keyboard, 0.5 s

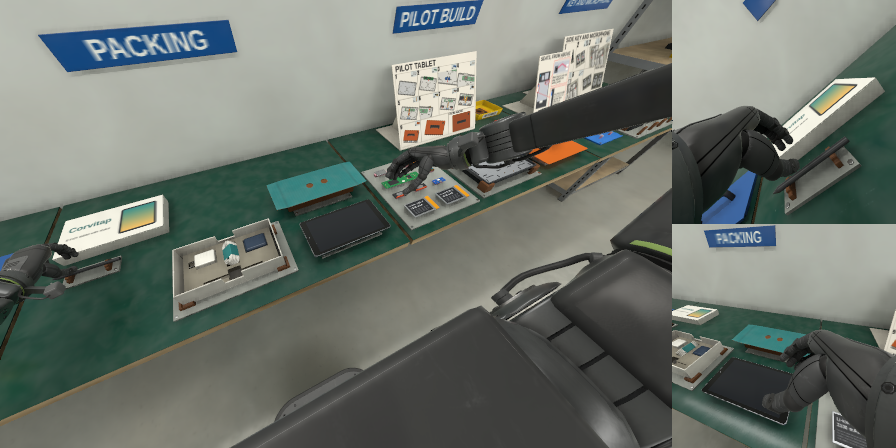R 144 334 400, -59 76 -27, -43 0 90, 50, tips 13 8 105, 18 71 106, 3 71 105, -10 71 102, -23 73 92. L -616 458 262, -19 89 42, 38 46 -80, 20, tips 13 -23 105, 20 -56 106, 5 -55 105, -8 -34 55, -18 -33 50. Base. Camera 524, 0 77 64, 100 0 0

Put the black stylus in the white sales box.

R> x1 L> a1 f4 w1
